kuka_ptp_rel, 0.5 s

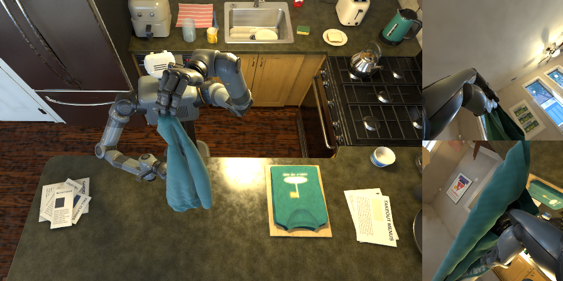R joints 26 40 -34 119 -63 -3 -66, 525 10 466, 33 42 84, 51 67 -54, 60, tips 17 8 123, 27 85 125, 6 85 125, -13 40 67. L joints 119 47 -23 56 -117 50 -168, 539 42 973, 84 -48 -25, -22 13 -97, 0, tips 12 -40 122, 24 -47 124, 6 -58 125, -13 -48 119. Torso joints 770. Base. Camera 882 112 1459, -45 5 -89, 14 99 -1

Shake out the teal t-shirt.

R: PTP_REL {A1 7.04, A2 6.69, A3 -3.47, A4 1.07, A5 4.93, A6 -4.56, A7 2.88}
R: GRIP(60.2)
